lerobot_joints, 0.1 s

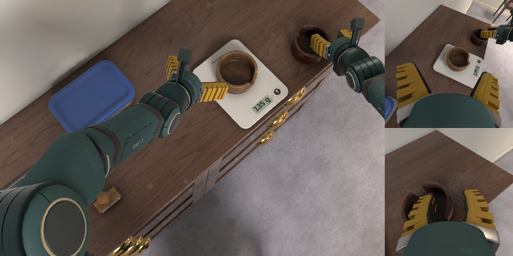R joints 15 81 20 46 119 -3 14, 871 -171 50, 80 21 -56, 25 -97 1, 50. L joints 16 40 11 106 140 14 -4, 677 169 183, 72 -36 -59, -45 -89 0, 87. Torso joints 125. Camera 314 156 949, 30 2 -96, 7 -100 0
{"right_j1.pos": 15.0, "right_j2.pos": 81.3, "right_j3.pos": 20.1, "right_j4.pos": 45.9, "right_j5.pos": 118.6, "right_j6.pos": -3.1, "right_j7.pos": 13.6, "right_grip.pos": 57, "left_j1.pos": 15.7, "left_j2.pos": 40.0, "left_j3.pos": 10.5, "left_j4.pos": 106.3, "left_j5.pos": 140.5, "left_j6.pos": 13.7, "left_j7.pos": -3.6, "left_grip.pos": 100, "t1.pos": 124.5}

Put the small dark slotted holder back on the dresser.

{"right_j1.pos": 15.0, "right_j2.pos": 81.5, "right_j3.pos": 20.5, "right_j4.pos": 45.7, "right_j5.pos": 118.6, "right_j6.pos": -3.3, "right_j7.pos": 13.4, "right_grip.pos": 57, "left_j1.pos": 15.7, "left_j2.pos": 40.0, "left_j3.pos": 10.5, "left_j4.pos": 106.3, "left_j5.pos": 140.5, "left_j6.pos": 13.7, "left_j7.pos": -3.6, "left_grip.pos": 100, "t1.pos": 124.5}
